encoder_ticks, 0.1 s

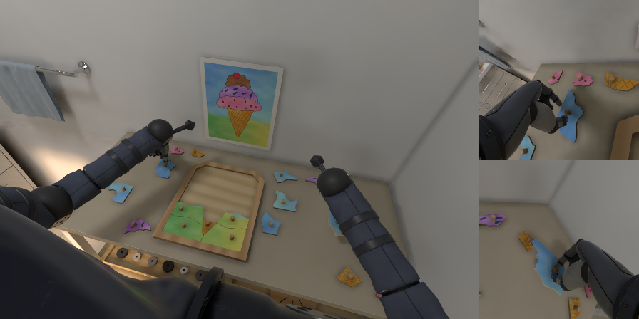R joints 21 44 -30 105 11 -99 87, 507 -385 77, 0 0 -100, 48 -88 0, 1, tips 15 35 124, 16 56 125, 6 45 62, -10 42 56, -22 41 51. L joints 34 16 -33 79 -5 -91 74, 620 241 48, 0 0 -100, -64 -76 0, 11, tips 16 -28 124, 15 -66 125, 6 -43 74, -10 -40 66, -21 -39 59. Torso joints 757. Base. Camera 62 -170 656, 71 16 -68, 25 -97 4
2289,2554,1709,3237,2179,920,3037,1,15,35,124,16,56,125,6,45,62,-10,42,56,-22,41,51,2439,2231,1673,2943,1986,1010,2888,11,16,-28,124,15,-66,125,6,-43,74,-10,-40,66,-21,-39,59,757,0,0,2048

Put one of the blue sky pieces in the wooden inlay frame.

2313,2527,1672,3244,2171,954,2982,0,17,51,117,19,39,118,6,45,62,-11,43,56,-21,41,51,2438,2231,1673,2943,1987,1010,2888,11,16,-28,125,15,-66,125,6,-43,74,-10,-40,65,-21,-39,59,757,0,0,2048
